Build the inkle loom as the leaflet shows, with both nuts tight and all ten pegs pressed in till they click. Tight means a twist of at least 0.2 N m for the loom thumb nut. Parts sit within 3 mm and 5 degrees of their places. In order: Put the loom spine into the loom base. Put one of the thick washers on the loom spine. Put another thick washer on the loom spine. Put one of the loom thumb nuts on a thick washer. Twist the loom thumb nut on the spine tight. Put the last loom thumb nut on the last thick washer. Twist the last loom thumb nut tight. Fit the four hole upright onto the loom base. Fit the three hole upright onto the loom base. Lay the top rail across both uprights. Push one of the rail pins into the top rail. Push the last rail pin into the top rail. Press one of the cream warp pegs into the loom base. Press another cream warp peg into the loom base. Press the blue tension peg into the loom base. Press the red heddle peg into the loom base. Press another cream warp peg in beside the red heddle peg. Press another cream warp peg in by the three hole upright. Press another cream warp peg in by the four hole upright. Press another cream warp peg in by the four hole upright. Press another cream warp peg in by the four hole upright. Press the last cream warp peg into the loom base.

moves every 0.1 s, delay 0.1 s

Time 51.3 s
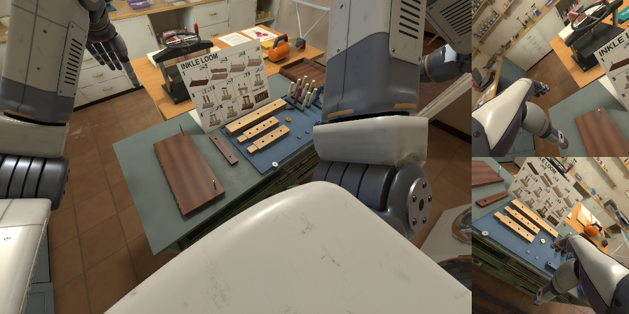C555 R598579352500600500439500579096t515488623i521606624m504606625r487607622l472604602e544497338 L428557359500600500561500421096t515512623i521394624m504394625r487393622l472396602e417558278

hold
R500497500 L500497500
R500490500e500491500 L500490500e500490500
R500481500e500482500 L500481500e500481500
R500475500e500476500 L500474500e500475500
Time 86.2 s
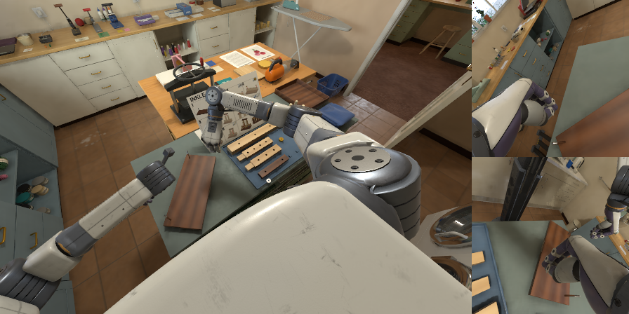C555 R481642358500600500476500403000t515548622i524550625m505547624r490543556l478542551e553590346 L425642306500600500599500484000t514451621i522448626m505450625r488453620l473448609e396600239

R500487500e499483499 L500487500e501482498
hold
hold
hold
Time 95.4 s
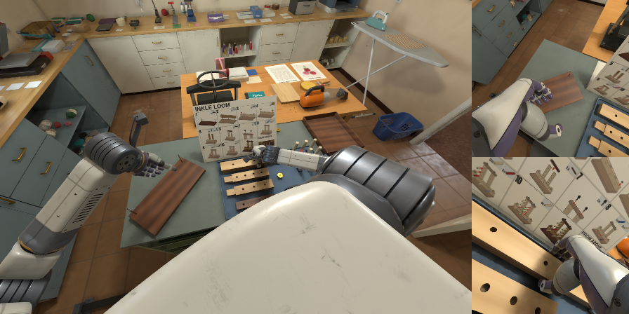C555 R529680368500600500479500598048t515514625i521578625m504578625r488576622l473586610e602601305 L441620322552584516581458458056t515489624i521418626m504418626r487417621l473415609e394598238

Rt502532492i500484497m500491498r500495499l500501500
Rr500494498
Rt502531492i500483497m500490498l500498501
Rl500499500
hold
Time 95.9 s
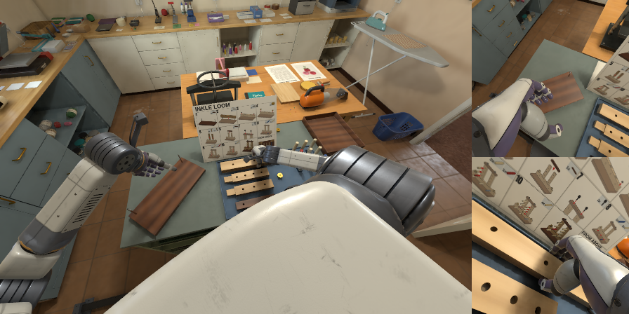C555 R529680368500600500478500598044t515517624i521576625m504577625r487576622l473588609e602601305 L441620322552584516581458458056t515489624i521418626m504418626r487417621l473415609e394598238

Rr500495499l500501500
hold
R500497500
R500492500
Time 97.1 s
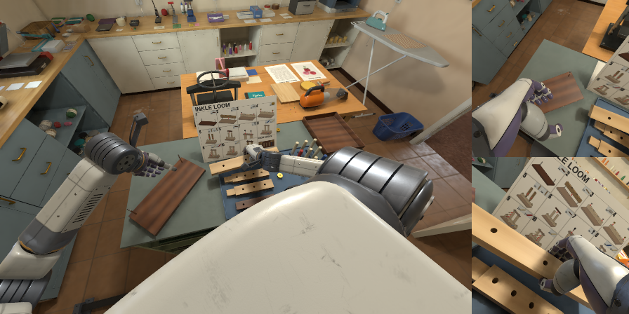C555 R514666360484597517465478591044t516517624i521576625m504576625r487576621l473588610e605601299 L441620322552584516581458458056t515489624i521418626m504418626r487417621l473415609e394598238

R461483474516487512500e491522464
R461484475516486513500e487523461
R461484475516486513500e482525458
R460483475516486513500e475527454
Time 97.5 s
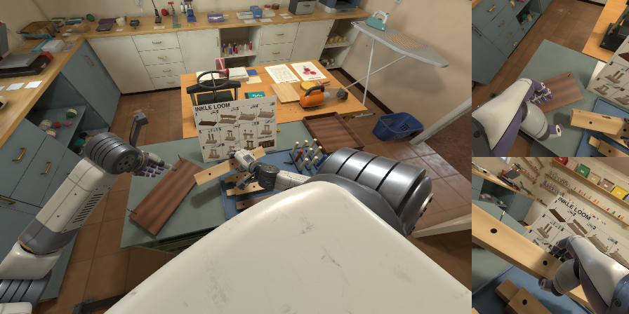C555 R498659350464587533455452575044t516517624i521576625m504576625r487576621l473588610e602610285 L441620322552584516581458458056t515489624i521418626m504418626r487417621l473415609e394598238

R459483475516487513500e465529446
R458485475516487513500
R458486475516487512500
R459486475516486512500
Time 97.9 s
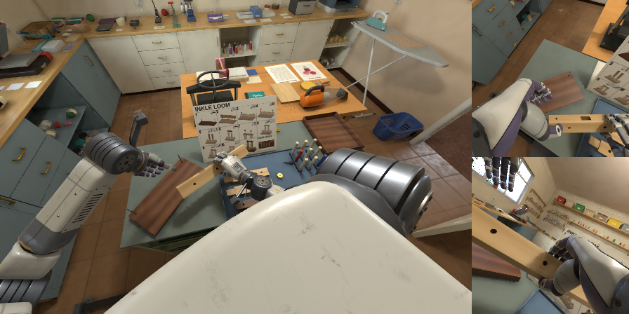C555 R480652341443570542453430554044t516517624i521576625m504576625r487576621l473588610e588621264 L441620322552584516581458458056t515489624i521418626m504418626r487417621l473415609e394598238

R459484475516486512500e434513455
R460483477515486513500e456509483
R465481483513488511500e480507506
R472478489510492509500e497506518
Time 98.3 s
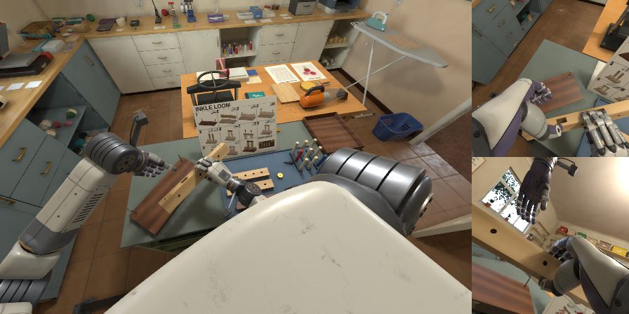C555 R466646333427553543457415531044t516516624i521576625m504576625r487576621l473588610e564628245 L441620323552584516581458458056t515489624i521418626m504418626r487417621l473415609e395598238

R480477495506495505500e506505522
R488482500e507504519
R494488501t500532491i499484496m501492498r501496500e505502512
R497493501
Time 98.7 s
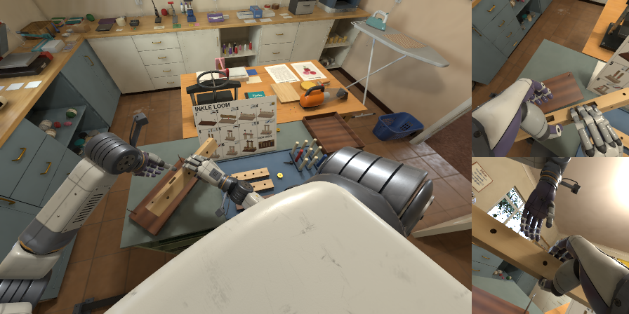C555 R456637330420543542462410519044t516516624i521575625m504576625r487576621l473588610e564630252 L441620322552584516581458458056t515489624i521418626m504418626r487417621l473415609e394598238

hold
hold
hold
L504507501500501500500
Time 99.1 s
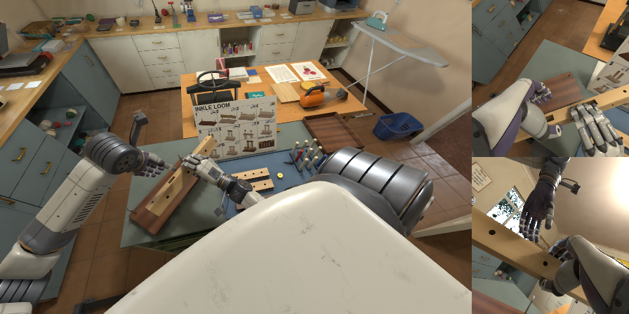C555 R455636330420543542462410519044t514516624i521575625m504576625r488576622l473588610e564630253 L441620322552584516581458458056t515489624i521418626m504418626r487417621l473415609e394598238

L508515502501502500500
Rt503532491 L513524504502503499500
L516528506
L515526506502501499500
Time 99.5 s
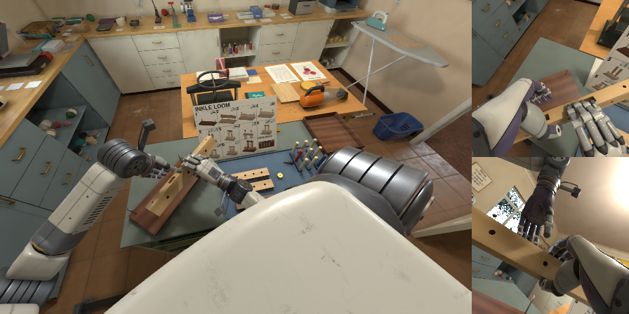C555 R455636330420543542462410519044t514516624i521575625m504576625r488576622l473588610e564630253 L444625323553584516579458456056t515489624i521418626m504418626r487417621l473415609e396600237

L513522505
L509515503
L508511501
L504505501
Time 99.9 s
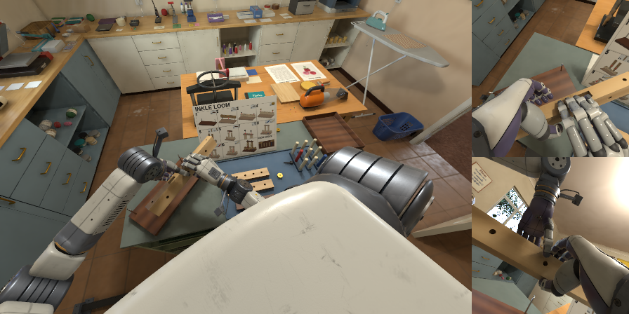C555 R455636330420543542462410519044t515516624i521575625m504576625r488576622l473588610e564630253 L449635326554583516579458455056t515489624i521418626m504418626r487417621l473415609e400605237

hold
L500500500
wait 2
Lt500494501i500504500m500505500r500505500l500505500
hold
Lt500494500i500505499m500506499r500505500l500505500
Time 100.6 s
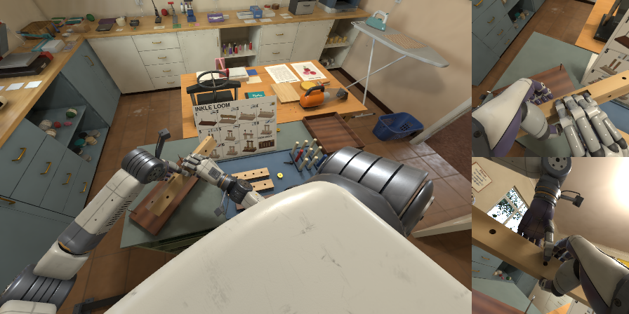C555 R455636330420543542462410519044t515516624i521575625m504576625r488576622l473588610e564630253 L450636326553583517579458455054t515488624i521418626m504419626r487418621l473416609e401605237

Rt504533491 Lt500496500i500505500m500506500r500505500l500505500
Lt500496500i500505500m500505500r500505500l500505500
Lt500496500i500505500m500505500r500505500l500505500
Lt500496500i500506500m500505500r500505500l500505500
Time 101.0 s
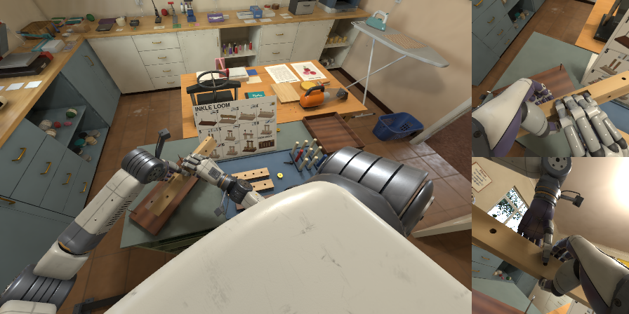C555 R455636330420543542462410519044t516516624i521575625m504576625r488576622l473588610e564630253 L450636326553583517579458455040t515481625i521425626m504427626r488425621l473423609e401605237

Lt500495500i500506500m500505500r500504500l500505500
Lt500495500i500505500m500505500r500504500l500505500
Lt500495500i500506500m500505500r500504500l500505500
Lt500500499i500506500m500505500r500504500l500505500
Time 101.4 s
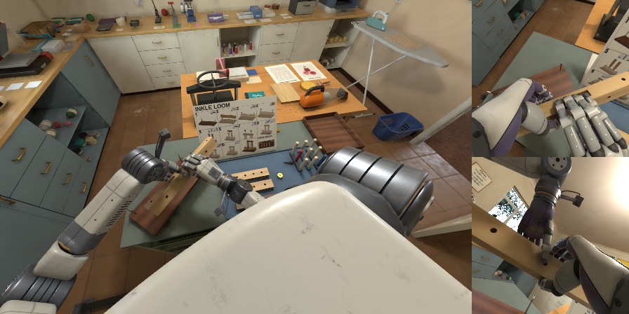C555 R455636330420543542462410519044t516516624i521575625m504576625r488576622l473588610e564630253 L450636326553583517579458455029t515477625i521432626m504432625r488430621l473429609e401605237

Li500506500m500500499r500504500l500505500
Lt501487497i500505498m500503498r500507500l500505500
Lt502474493i499509497m500505498
Lt503465488i499514494m500508497r500503499
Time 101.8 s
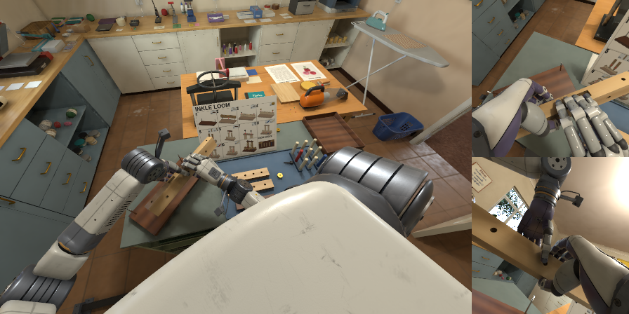C555 R456636330420543542462410519044t516516624i521575625m504576625r488576622l473588610e564630253 L450636326553583517579458455027t515477624i521436626m504434625r487435621l473435609e401605237

Lr501505498
Li500515495m500508497l500502500
R501500499t501525494i499488498m500494499r500497500 Lr501504499
Rt500509499i500496500m500498500r500499500
Rt500499500i500501500m500501500r500501500 Ll501502499
Rt500497500i500503500m500503500r500503500l500503499
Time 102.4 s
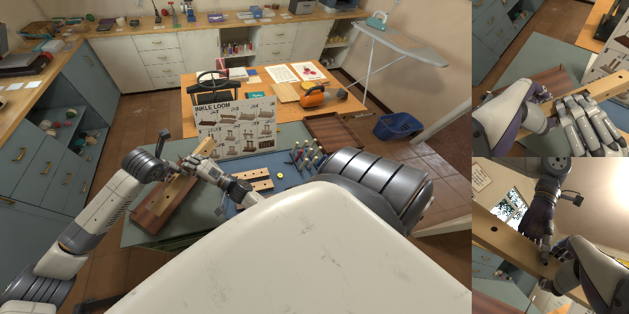C555 R455636330420543542462410519045t516516624i521576625m504576625r488576622l473588610e564630253 L450636326554583516579458454024t516474624i521435625m504435625r488436622l472436609e401605237

Rt500495500i500505500m500505500r500505500l500505498
Rt500489500i500512500m500511500r500511500l500508497 Lt501469489i499517494r500504499l500501500
Ri500509500m500509500
Rt499495500l499504499
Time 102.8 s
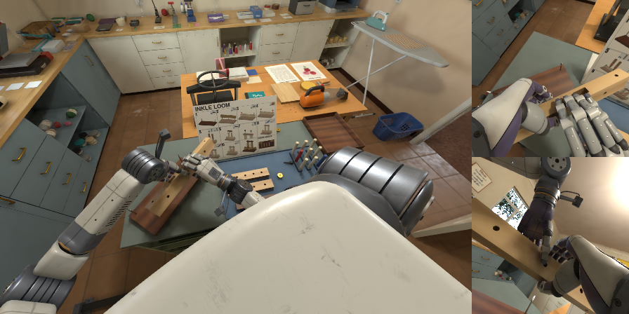C555 R456636330420542542462409519053t516512625i521580625m504580625r488580622l473590609e564630253 L450636326553583516579458455024t517473624i521434626m504435625r488436622l473437609e401605237

Rt499501500l500498501
R504498497l500494502 Lt499470489m501509497r500504499
R509495494
R517490491
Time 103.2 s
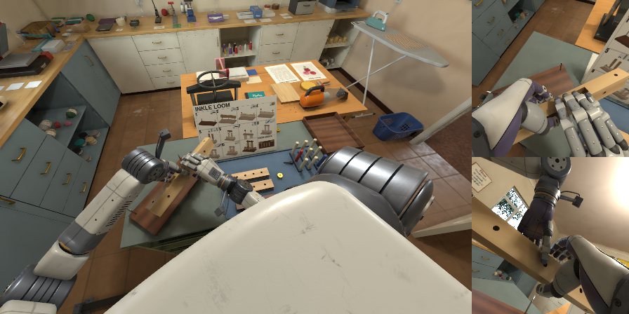C555 R456636329420543542462409519067t515505625i521587625m504588625r488588622l473592608e565630253 L450636326553583516579458455024t517473624i521434626m504435625r487436622l473437609e401605237

R522486489 L499499499500500501500
R523480493 L495499500501500502500
R519476501l500501500 L489500501502500503500
R508471520499500499500 L478503503504500506500t498470489r501505498l501501500
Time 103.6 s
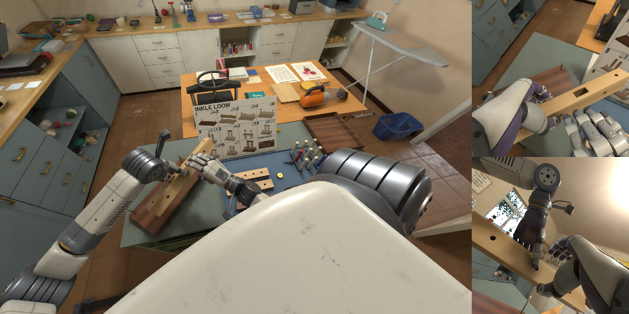C555 R464631326420543542462410520066t515506625i521587625m504588625r488588622l473589609e573626250 L449636326552584517579459455024t517473624i521434626m504435625r487436622l473437609e401605237

R497469536497499496500 L469506504505500508500e486493489
R489470540494499492500 L468506504505500508500
R487475536492499489500e530471616 L473504503504500507500
R487479531490499487500e517459609 L478503502503500506500
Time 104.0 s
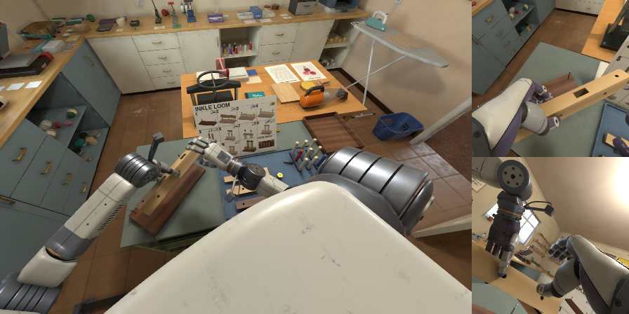C555 R464619337422549539457413523066t515506625i521587625m504588625r488588622l473590609e585624277 L439638327544587522583470452024t516474624i521434625m504435625r488436621l473437609e396603234

R486481530490499486500e503454598 L478503501503500506500
R484483531489499484500e491452587 L476504501504500506500
R482484535488499482500e480454575 L475505501504500506500
R479491539486499480500e470462560 L474508502504500507500
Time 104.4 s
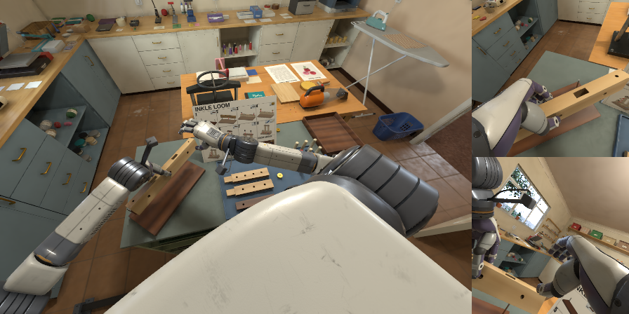C555 R458612349432567530441426534066t515506625i521587625m504588625r488588622l473590609e587607317 L429640328537589525585479451024t516474624i521434625m504435625r488436621l473437609e393602230

R473503545484499479500e457474549 L474511502504500507500
R468516545483498478500e446481541 L473514502505500507500t497470489r500504499l500501500
R463527540483497478500 L472516502505500507500
R459530529483498478500 L473515502504500507500
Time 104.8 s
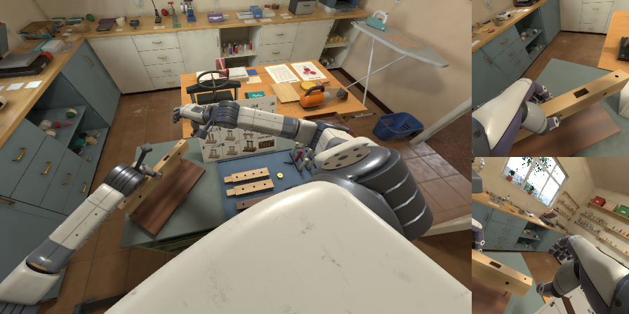C555 R449614366456589512423455545066t515506625i521587625m504588625r488588622l473590609e571595338 L418645329528591530586490450024t516474624i521434625m504435625r487436621l473437609e391602226

R455527511482498477500 L478513501503500506500
R457522491484498479500 L485508500503500504500
R464524474490499486500
R476529470496500493500
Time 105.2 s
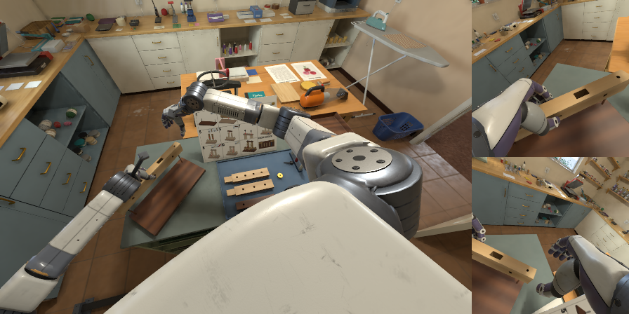C555 R433626371485598488413493548066t515506625i521587625m504588625r488588622l473590609e542590345 L409651330521592534586499450024t515474624i521435625m504435625r487436622l473437609e391602222

R487530477
R494524488 L502498500
R498513497500500500500
hold
